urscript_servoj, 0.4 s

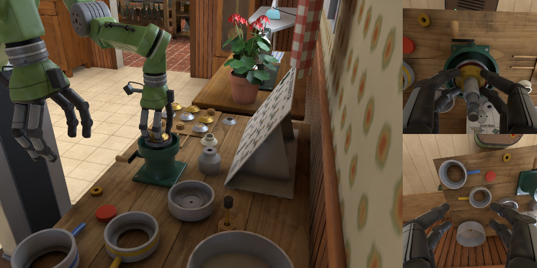R joints 12 24 -27 132 109 164 2, 475 -268 272, 18 1 -98, -6 100 0, 72, tips 18 -44 147, 18 44 147, -18 44 147, -18 -44 147. L joints -21 -4 41 56 38 -116 -22, 474 50 132, -2 1 -100, -15 99 1, 34, tips 18 25 146, 18 -25 146, -18 -24 146, -18 26 146. Torso joints 846. Base. Camera 924 -623 574, -37 79 -48, 90 43 1
servoj([0.2052, 0.4171, -0.4792, 2.2969, 1.8967, 2.8653, 0.0328]) # right
rq_move(110) # right
set_thumb([0.018, -0.044, 0.147]) # right
set_index([0.018, 0.044, 0.147]) # right
set_middle([-0.018, 0.044, 0.147]) # right
set_ring([-0.018, -0.044, 0.147]) # right
servoj([-0.3589, -0.0753, 0.7177, 0.9844, 0.6716, -2.0206, -0.3894]) # left
rq_move(186) # left
set_thumb([0.018, 0.025, 0.146]) # left
set_index([0.018, -0.025, 0.146]) # left
set_middle([-0.018, -0.024, 0.146]) # left
set_ring([-0.018, 0.026, 0.146]) # left
set_torso([0.846])
set_base([0.000, 0.000, 0.0000])

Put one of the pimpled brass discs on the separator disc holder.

rq_move(190) # left
set_thumb([0.018, 0.025, 0.147]) # left
set_index([0.018, -0.025, 0.145]) # left
set_middle([-0.018, -0.024, 0.145]) # left
